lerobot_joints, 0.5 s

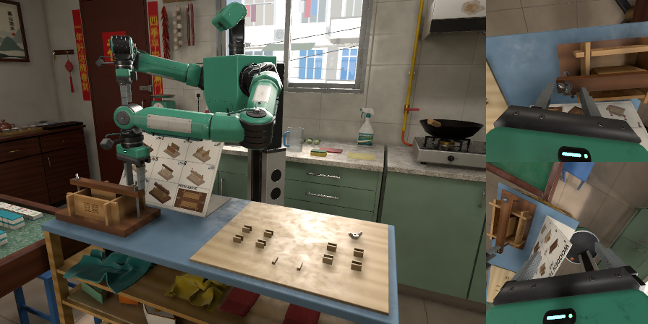R joints 105 27 -88 102 -76 95 -84, 537 -59 371, 0 -1 -100, -34 -94 1, 110. L joints 61 49 -63 95 -108 95 60, 615 315 145, 1 0 -100, 33 -95 1, 52. Torso joints 750. Base. Camera 825 1280 476, -51 -82 -27, -85 53 0
{"right_j1.pos": 104.6, "right_j2.pos": 26.7, "right_j3.pos": -88.3, "right_j4.pos": 102.1, "right_j5.pos": -75.9, "right_j6.pos": 95.4, "right_j7.pos": -83.6, "right_grip.pos": 100, "left_j1.pos": 61.4, "left_j2.pos": 49.2, "left_j3.pos": -63.3, "left_j4.pos": 95.1, "left_j5.pos": -108.2, "left_j6.pos": 95.0, "left_j7.pos": 59.7, "left_grip.pos": 47, "t1.pos": 750.5, "forward.pos": 0.0, "left.pos": 0.0, "turn_left.pos": 0.0}

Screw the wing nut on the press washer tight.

{"right_j1.pos": 104.6, "right_j2.pos": 26.7, "right_j3.pos": -88.3, "right_j4.pos": 102.2, "right_j5.pos": -75.9, "right_j6.pos": 95.4, "right_j7.pos": -83.5, "right_grip.pos": 100, "left_j1.pos": 60.9, "left_j2.pos": 49.2, "left_j3.pos": -63.4, "left_j4.pos": 94.9, "left_j5.pos": -108.4, "left_j6.pos": 94.5, "left_j7.pos": 59.4, "left_grip.pos": 11, "t1.pos": 750.5, "forward.pos": 0.0, "left.pos": 0.1, "turn_left.pos": 0.0}
